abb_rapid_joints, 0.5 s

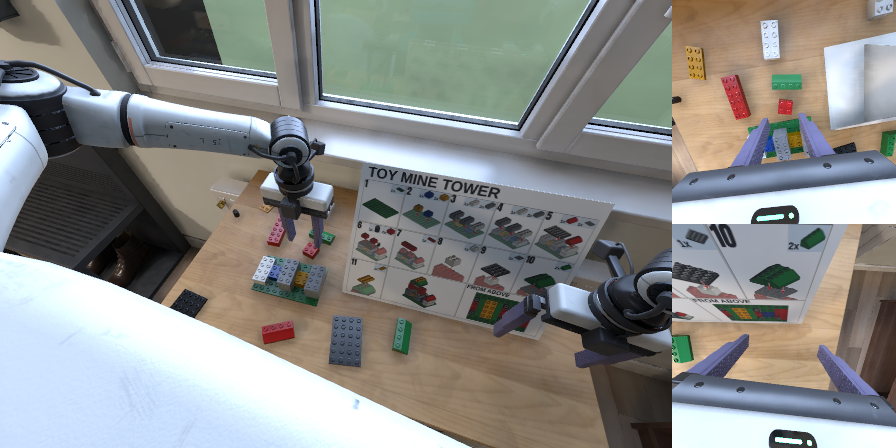R joints 66 60 -86 113 -107 80 -126, 398 -271 67, 0 0 -100, 0 -100 0, 128. L joints 85 48 -105 104 -97 73 62, 441 229 82, 0 0 -100, 8 -100 0, 54. Torso joints 393. Base. Head 22 52. Camera 139 28 590, 57 23 -79, 38 -93 0
T_ROB_R: MoveAbsJ [66.4,59.7,-85.5,112.6,-107.2,79.8,-126.0], vmax, fine, tool0;
T_ROB_R: g_MoveTo 128.0;
T_ROB_L: MoveAbsJ [85.4,48.2,-104.7,104.0,-97.5,73.0,61.7], vmax, fine, tool0;
T_ROB_L: g_MoveTo 54.5;
Set_torso [392.7];
Set_base [0.0,0.0,0.0];
Set_head [22.1,52.1];

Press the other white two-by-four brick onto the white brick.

T_ROB_R: MoveAbsJ [66.0,59.6,-85.7,112.4,-107.6,79.4,-126.1], vmax, fine, tool0;
T_ROB_L: MoveAbsJ [81.8,35.6,-102.5,71.2,-90.9,71.2,37.5], vmax, fine, tool0;
Set_torso [395.7];
Set_base [0.2,-0.1,0.0];
